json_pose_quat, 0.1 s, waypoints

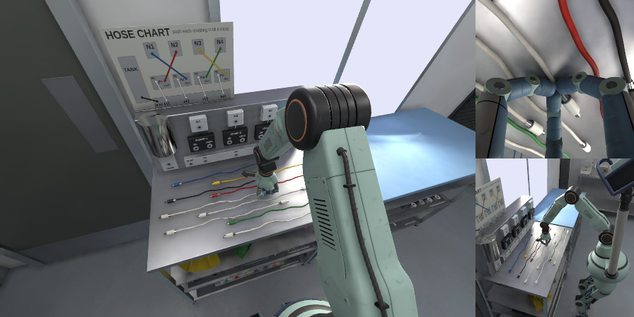R 474 -57 4, -1 -10 -99, 50 -86 9, 2, tips 0 -8 133, 10 5 135, -7 3 134. Base. Head -15 45. Camera 50 189 696, 68 -18 -71, -26 -97 0
{"arm": {"position": [0.474, -0.057, 0.004], "rotation": [0.050, 0.965, 0.257, -0.016], "gripper": 0.002, "thumb": [0.000, -0.008, 0.133], "index": [0.010, 0.005, 0.135], "middle": [-0.007, 0.003, 0.134]}, "base": [0.000, 0.000, 0.000], "head": [-0.262, 0.784]}

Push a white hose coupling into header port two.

{"arm": {"position": [0.478, -0.054, 0.035], "rotation": [0.046, 0.964, 0.261, -0.017], "gripper": 0.000, "thumb": [0.000, -0.001, 0.128], "index": [-0.002, -0.002, 0.126], "middle": [0.002, -0.002, 0.126]}, "head": [-0.264, 0.784]}
